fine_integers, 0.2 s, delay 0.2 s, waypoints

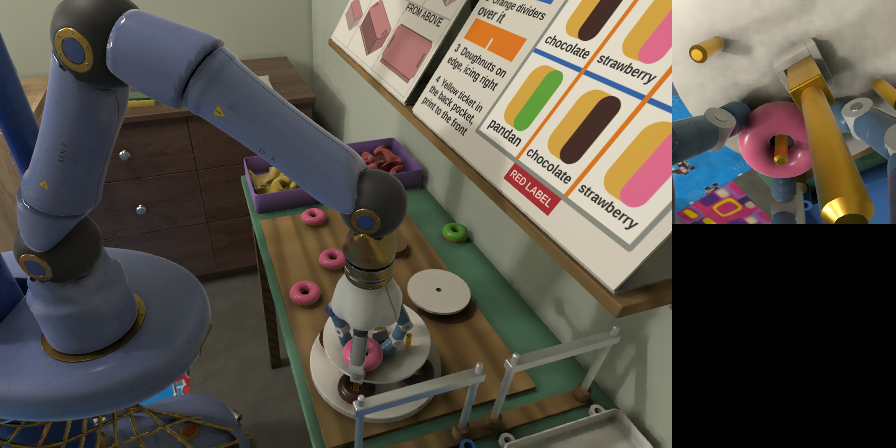R 512 -63 91, 0 1 -100, 79 -62 -1, 49, tips 0 -32 146, 28 16 146, -28 16 146. Base. Camera 515 -483 619, -8 80 -59, 99 10 0
51166,-6291,9091,-28176,-13747,-11,4866,0,-3227,14611,2795,1578,14603,-2829,1625,14569,0,0,0

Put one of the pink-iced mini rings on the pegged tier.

51213,-6329,9088,-28163,-13940,3,5613,0,-3567,14667,3103,1758,14650,-3209,1825,14615,-10,-1,0
